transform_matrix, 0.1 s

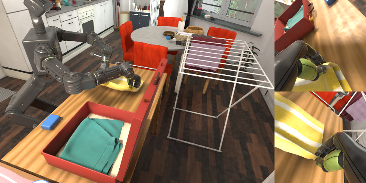R 545 -341 76, 0 0 -100, 70 72 0, 2, tips 14 39 124, 21 55 126, 3 57 125, -12 56 120, -28 52 109. L 362 -209 72, 0 0 -100, 46 89 0, 2, tips 15 -36 124, 23 -53 126, 4 -54 125, -12 -51 120, -27 -49 109. Base. Camera 271 -1241 724, 27 76 -59, 95 -31 3
right matrix: -0.718 0.696 0.004 0.545 0.696 0.718 0.001 -0.341 -0.002 0.003 -1.000 0.076; gripper: 0.002; thumb: 0.014 0.039 0.124; index: 0.021 0.055 0.126; middle: 0.003 0.057 0.125; ring: -0.012 0.056 0.120; little: -0.028 0.052 0.109
left matrix: -0.890 0.455 0.000 0.362 0.455 0.890 0.000 -0.209 0.000 0.000 -1.000 0.072; gripper: 0.002; thumb: 0.015 -0.036 0.124; index: 0.023 -0.053 0.126; middle: 0.004 -0.054 0.125; ring: -0.012 -0.051 0.120; little: -0.027 -0.049 0.109
base: 0.000 0.000 0.000

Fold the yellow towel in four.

right matrix: -0.718 0.696 0.003 0.536 0.696 0.718 0.001 -0.354 -0.002 0.002 -1.000 0.049; gripper: 0.000; thumb: 0.017 0.059 0.115; index: 0.020 0.041 0.120; middle: 0.004 0.052 0.123; little: -0.027 0.052 0.109
left matrix: -0.890 0.455 0.002 0.353 0.455 0.890 -0.002 -0.222 -0.002 -0.001 -1.000 0.045; gripper: 0.000; thumb: 0.017 -0.060 0.115; index: 0.020 -0.038 0.120; middle: 0.004 -0.048 0.122; little: -0.027 -0.050 0.109
